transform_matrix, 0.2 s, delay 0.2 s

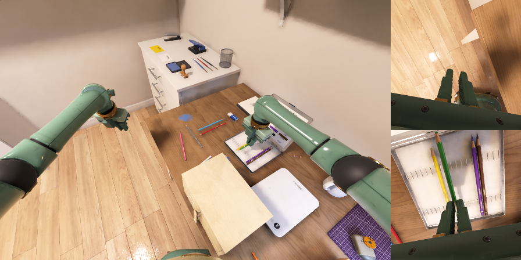R 549 -243 54, 0 0 -100, -85 -53 0, 6. L 593 317 102, 20 -3 -98, -13 -99 0, 12. Base. Head 0 50. Camera 141 0 626, 64 0 -77, 0 -100 0
right matrix: 0.526 -0.850 -0.002 0.549 -0.850 -0.526 -0.002 -0.243 0.000 0.003 -1.000 0.054; gripper: 0.006
left matrix: 0.970 -0.131 0.204 0.593 -0.128 -0.991 -0.027 0.317 0.206 0.000 -0.979 0.102; gripper: 0.012
base: 0.000 0.000 0.000
head: 0.001 0.873

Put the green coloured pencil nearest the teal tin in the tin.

right matrix: 0.526 -0.850 -0.001 0.549 -0.850 -0.526 0.000 -0.243 -0.001 0.001 -1.000 0.052; gripper: 0.000
left matrix: 0.970 -0.130 0.204 0.593 -0.128 -0.991 -0.027 0.317 0.206 0.000 -0.979 0.102
